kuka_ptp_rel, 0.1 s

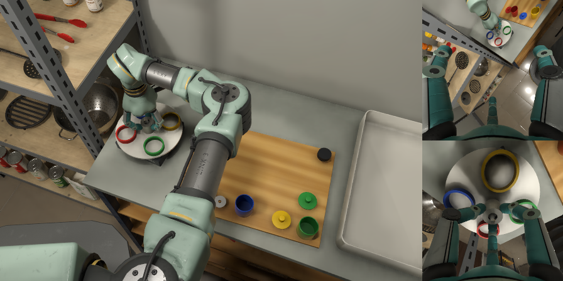R joints 82 25 -94 81 -126 99 31, 559 -132 926, -1 -1 -100, -100 8 1, 29, tips 0 -22 146, 20 12 146, -20 11 146. L joints 89 49 -37 140 -117 114 -89, 373 136 1263, 46 -51 -73, -80 -60 -8, 142, tips 0 82 147, 71 -41 147, -71 -41 147. Torso joints 429. Base. Camera -30 -308 1784, 52 0 -86, -5 -100 -3

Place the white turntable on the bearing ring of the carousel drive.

R: PTP_REL {A1 -0.17, A2 -0.17, A3 -0.02, A4 -0.18, A5 -0.06, A6 -0.14, A7 0.07}
R: GRIP(14.4)
